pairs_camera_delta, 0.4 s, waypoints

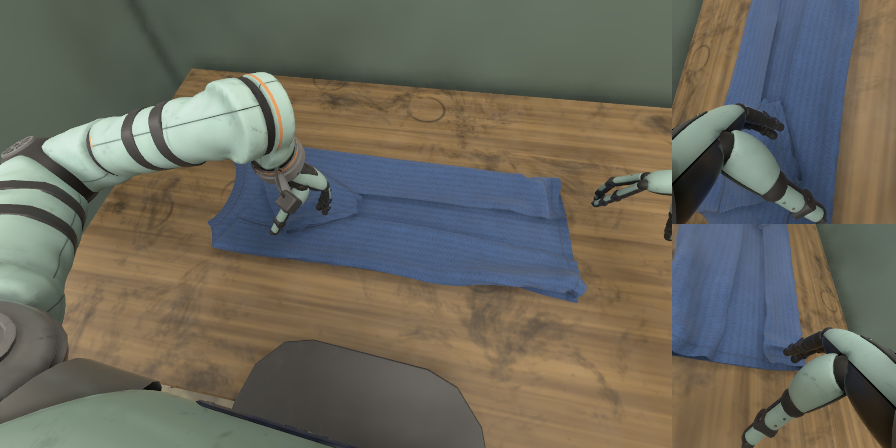R 467 -11 463, 11 55 83, -66 -58 48, 81, tips 12 -10 103, 18 88 105, 3 90 105. L -55 -9 469, -26 69 67, -69 35 -63, 81, tips 12 10 103, 18 -89 104, 3 -89 106. Base. Head 14 52. Camera 512, -4 -48 -88

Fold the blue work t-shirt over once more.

R: position x=-33 y=-38 z=+24 rotation rx=+0.7 ry=-10.2 rz=-12.8 thumb thumb_x=+0 thumb_y=+0 thumb_z=+0 index index_x=+0 index_y=+1 index_z=-1 middle middle_x=+0 middle_y=-1 middle_z=+0 | L: position x=+153 y=+19 z=-17 rotation rx=+7.1 ry=+18.1 rz=+13.9 grip=-1 thumb thumb_x=+0 thumb_y=+0 thumb_z=+0 index index_x=+0 index_y=+1 index_z=+0 middle middle_x=+0 middle_y=+0 middle_z=+0 | base forward=+0 left=+0 turn_left=+0.0 | head pan=-0.1 tilt=+0.0
